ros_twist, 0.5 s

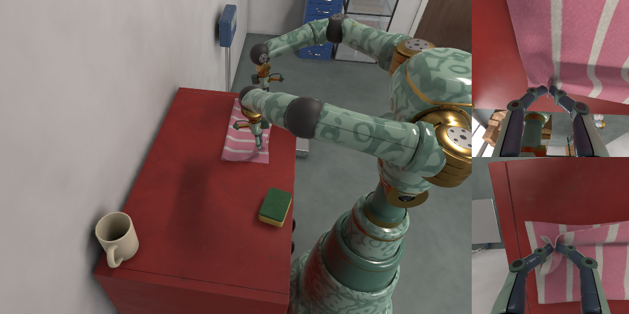R 400 -298 941, -21 0 -98, 0 100 0, 0, tips 0 -1 95, 0 9 96. L 401 -69 941, -21 0 -98, 0 -100 0, 0, tips 0 3 98, 0 -8 97. Camera 369 668 1660, 10 -68 -73, -99 -15 1

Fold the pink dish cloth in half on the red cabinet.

right_twist: {linear: {x: -0.021, y: -0.004, z: -0.054}, angular: {x: 0.00, y: 0.00, z: 0.00}}
right_gripper: {position: 0.000}
right_thumb: {thumb_x: 0.000, thumb_y: -0.012, thumb_z: 0.005}
right_index: {index_x: 0.000, index_y: 0.010, index_z: 0.005}
left_twist: {linear: {x: -0.020, y: 0.005, z: -0.051}, angular: {x: 0.00, y: 0.00, z: 0.00}}
left_gripper: {position: 0.000}
left_thumb: {thumb_x: 0.000, thumb_y: 0.014, thumb_z: 0.003}
left_index: {index_x: 0.000, index_y: -0.013, index_z: 0.005}
